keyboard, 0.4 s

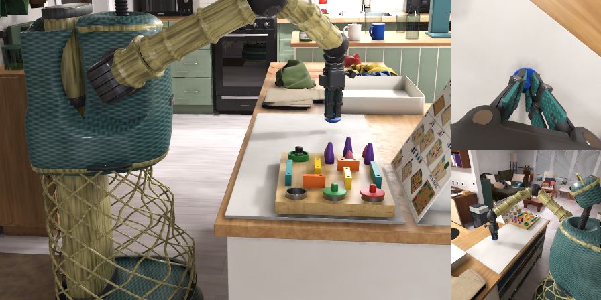R 360 485 1976, 0 100 0, 14 0 -99, 11. Base. Camera 562, -1 30 95, 100 2 0

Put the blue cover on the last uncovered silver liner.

> a6 r15 s17 x11
